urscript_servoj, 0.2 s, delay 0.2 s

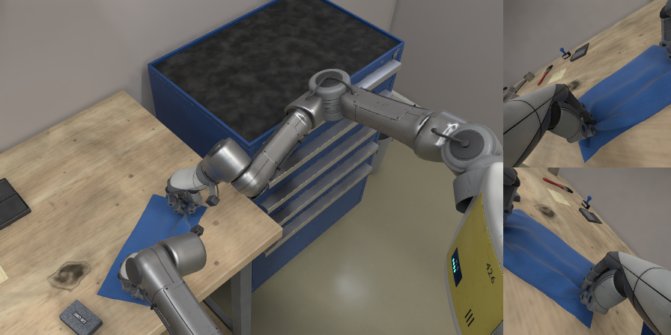R joints 55 59 -60 109 40 -79 79, 700 -277 918, -1 1 -100, 97 -26 -1, 0, tips 18 45 132, 24 60 134, 6 62 134, -11 59 131. L joints 78 22 -63 60 -126 63 -138, 760 -67 918, 0 0 -100, -97 25 0, 0, tips 17 -41 136, 25 -55 136, 7 -55 136, -11 -51 131. Torso joints 698. Camera 518 481 1964, 2 -65 -76, -100 -4 1
servoj([0.9552, 1.0225, -1.0441, 1.9095, 0.6964, -1.3732, 1.3708]) # right
rq_move(255) # right
set_thumb([0.018, 0.045, 0.132]) # right
set_index([0.024, 0.060, 0.134]) # right
set_middle([0.006, 0.062, 0.134]) # right
set_ring([-0.011, 0.059, 0.131]) # right
servoj([1.3698, 0.3777, -1.0982, 1.0473, -2.2036, 1.1069, -2.4153]) # left
rq_move(255) # left
set_thumb([0.017, -0.041, 0.136]) # left
set_index([0.025, -0.055, 0.136]) # left
set_middle([0.007, -0.055, 0.136]) # left
set_ring([-0.011, -0.051, 0.131]) # left
set_torso([0.698])

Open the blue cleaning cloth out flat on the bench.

servoj([0.9646, 1.0255, -1.0380, 1.9120, 0.7083, -1.3819, 1.3664]) # right
set_thumb([0.017, 0.048, 0.131]) # right
set_index([0.024, 0.057, 0.133]) # right
set_middle([0.006, 0.062, 0.133]) # right
servoj([1.3777, 0.3814, -1.0956, 1.0500, -2.1967, 1.1149, -2.4174]) # left
set_thumb([0.019, -0.058, 0.130]) # left
set_index([0.023, -0.044, 0.132]) # left
set_middle([0.006, -0.048, 0.133]) # left
